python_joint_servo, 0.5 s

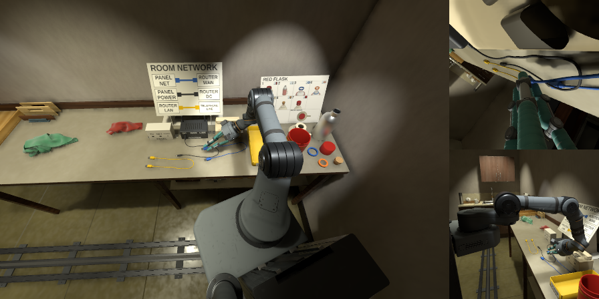R joints 43 -25 88 75 -92 -73 129, 569 14 55, 9 83 -54, -6 -54 -84, 18. Torso joints 915. Base. Camera 5 141 895, 50 -21 -84, -39 -92 0
arm.servo_j([0.757, -0.428, 1.531, 1.316, -1.604, -1.278, 2.250])
arm.gripper.move(0.018)
torso.move(0.915)
base.move(0.000, 0.000, 0.000)

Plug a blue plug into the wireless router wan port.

arm.servo_j([0.885, -0.644, 1.407, 1.685, -1.142, -1.165, 1.945])
arm.gripper.move(0.000)
torso.move(0.916)
